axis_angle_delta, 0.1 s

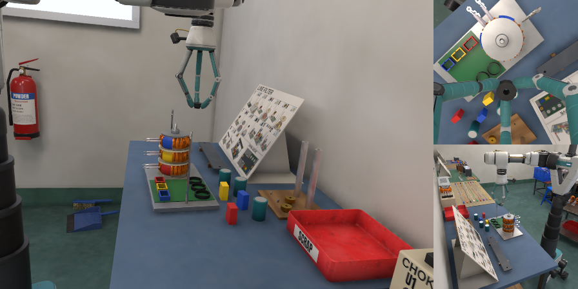R 511 -161 232, 0 0 -100, 99 10 0, 21, tips 0 -16 198, 15 8 199, -15 9 199. Base. Camera 97 -971 373, 50 82 -27, 86 -50 9

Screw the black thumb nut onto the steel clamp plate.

position: -2.9 3.2 -1.4; rotation: 0.00 0.00 1.00 22.0; gripper: 0.7; thumb: 0.0 1.1 -0.3; index: -1.6 -0.7 -0.6; middle: 1.7 -1.0 -0.7
base: 0.0 0.0 0.0
